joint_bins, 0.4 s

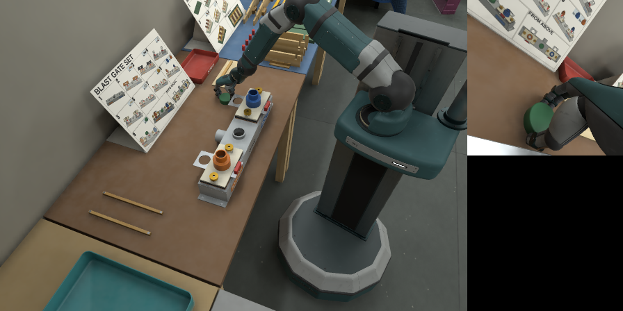R joints 95 58 93 -8 0, 25 -625 836, 0 0 -100, -8 -100 0, 51, tips 15 13 124, 24 79 125, 6 80 126. Torso joints 705. Base. Camera 865 100 1801, -48 -40 -78, -60 80 -4

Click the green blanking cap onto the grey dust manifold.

128 105 138 141 128 97 128 128 128 128 128 128 128 128 128 128 128 128 128
